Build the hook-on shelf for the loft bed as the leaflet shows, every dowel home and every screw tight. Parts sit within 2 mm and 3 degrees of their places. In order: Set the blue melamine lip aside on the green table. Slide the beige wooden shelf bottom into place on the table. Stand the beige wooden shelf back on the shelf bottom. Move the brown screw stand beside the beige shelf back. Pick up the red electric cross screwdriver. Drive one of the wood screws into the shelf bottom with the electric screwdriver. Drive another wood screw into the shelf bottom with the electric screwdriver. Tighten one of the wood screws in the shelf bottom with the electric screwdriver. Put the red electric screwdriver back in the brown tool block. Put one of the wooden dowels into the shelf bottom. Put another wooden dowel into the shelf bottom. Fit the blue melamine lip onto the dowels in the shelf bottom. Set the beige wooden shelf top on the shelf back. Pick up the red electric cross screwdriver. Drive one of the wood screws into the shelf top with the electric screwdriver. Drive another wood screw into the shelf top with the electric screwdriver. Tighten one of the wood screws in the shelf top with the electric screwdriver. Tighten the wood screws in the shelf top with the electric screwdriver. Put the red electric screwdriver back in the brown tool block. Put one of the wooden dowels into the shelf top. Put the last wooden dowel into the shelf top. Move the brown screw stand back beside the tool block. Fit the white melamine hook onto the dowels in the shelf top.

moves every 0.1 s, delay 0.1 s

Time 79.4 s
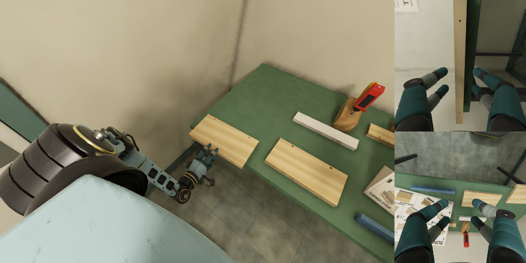C553 R607595254518594528416500554041t519472631i519528631m481528631r481472631e608561165 L517671351561500580500600500043t519530631i519470631m481470631r481530631e441609316 E542552

L505500507
hold
hold
hold
Lt500495500i500505500m500505500r500495500
hold
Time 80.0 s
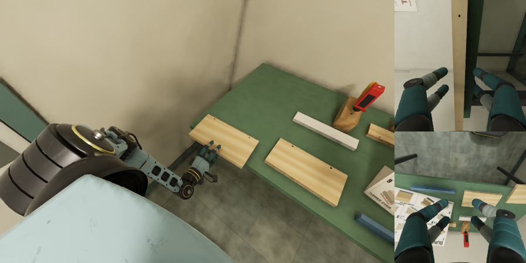C553 R607595254518594528416500554041t519472631i519528631m481528631r481472631e608561165 L519672353561500580500600500043t519530631i519470631m481470631r481530631e442609317 E542552

Lt500495500i500505500m500505500r500495500
Lt500495500i500505500m500505500r500494500
Lt500496500i500505500m500505500r500494500
Lt500495500i500505500m500505500r500494500
Lt500496500i500505500m500505500r500494500
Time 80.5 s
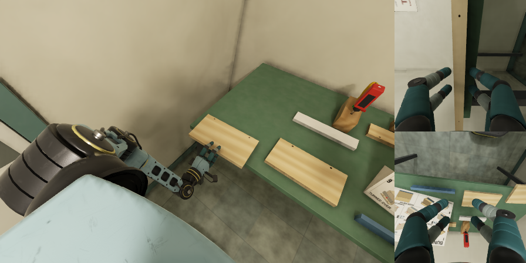C553 R607595254518594528416500554041t519472631i519528631m481528631r481472631e608561165 L519672353561500580500600500029t519522631i519477631m481477631r481522631e442609316 E542552

Lt500496500i500505500m500505500r500494500
Lt500496500i500505500m500505500r500494500
Lt500496500i500505500m500505500r500494500
Lt500496500i500499500m500501500r500494500
Lt500496500i500499499r500499499
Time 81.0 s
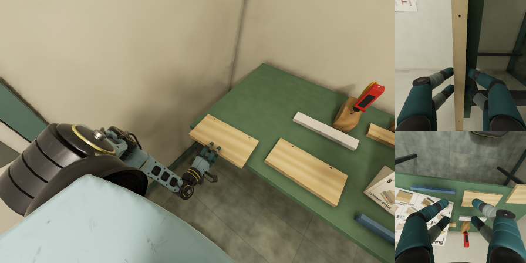C553 R607595254518594528416500554041t519472631i519528631m481528631r481472631e608561166 L519671353561500580500600500016t519515631i519483632m481483632r481514632e442609317 E542552

Lt500495498i500511496m500512496r500489495
Lt500481491i500534483m500534482r500469482
Lt500470480i500547465m500547463r500455464
Lt500467476i500548458m500549456r500452456
Lt500468477
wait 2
L500494500496500502500
L500488502493500505500
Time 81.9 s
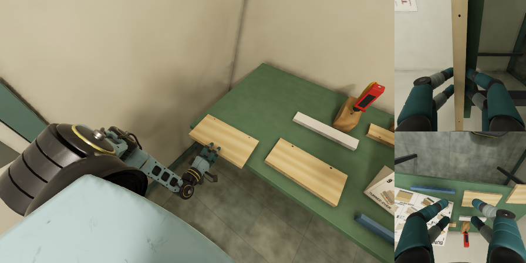C553 R607595254518594528416500554041t519472631i519528631m481528631r481472631e608561165 L519671354560500580500600500010t519512630i519485630m481485631r481512631e442609316 E542552

L501479503489500508500
L502473505486500511500
L503470506484501512500
L505470507483501513500
L506471508483501513500
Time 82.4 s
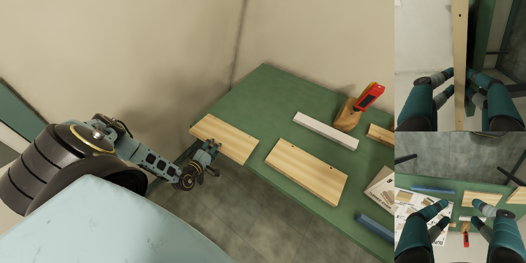C553 R607595254518594528416500554041t519472631i519528631m481528631r481472631e608561165 L519664355559520578488598485010t519512629i519485630m481485631r481512631e434600322 E542552

L507471509483500513500
L508472510483500513500e493468516
L508473511482500513500
L509473513482500512500
L510474514482500512500
